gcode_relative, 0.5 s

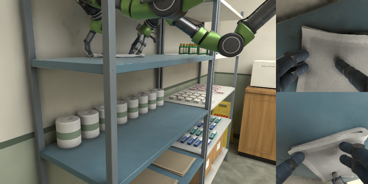R 724 26 1264, 25 48 -84, -83 55 7, 55, tips 0 -37 145, 12 36 147, -12 36 146. L 795 198 1263, 27 -6 -96, -41 -91 -6, 42, tips 0 30 145, 12 -29 147, -12 -29 147. Camera 137 831 1281, 56 -80 -21, -82 -57 1

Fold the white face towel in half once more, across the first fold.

T1 G91 G1 X-0.1 Y0.4 Z-3.2 A0.0 B0.0 C0.0 S56.8
T2 G91 G1 X-3.0 Y-5.7 Z-1.4 A0.0 B0.0 C0.0 S2.3
T2 M100 (thumb) 0.0 -24.3 -8.5
T2 M100 (index) 0.0 20.3 -5.9
T2 M100 (middle) 0.0 19.4 -5.2
